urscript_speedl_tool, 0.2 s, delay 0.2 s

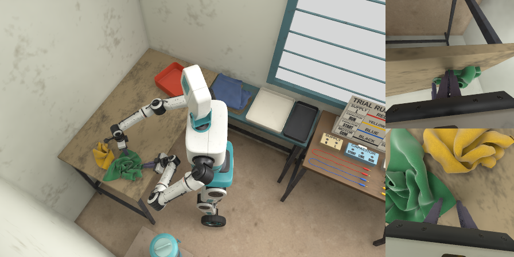R -536 1780 914, 1 100 -3, -29 4 96, 45. L -391 1775 795, -81 57 15, -23 -7 -97, 3. Base. Camera 2596, -4 85 52, 100 4 0

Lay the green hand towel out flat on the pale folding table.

speedl(in_tool([0.000, -0.007, 0.000, 0.00, 0.00, 0.00]), a=5) # right
rq_move(180) # right
speedl(in_tool([0.000, 0.000, 0.000, 0.00, 0.00, 0.00]), a=5) # left
rq_move(253) # left
set_base([0.000, 0.000, 0.00])
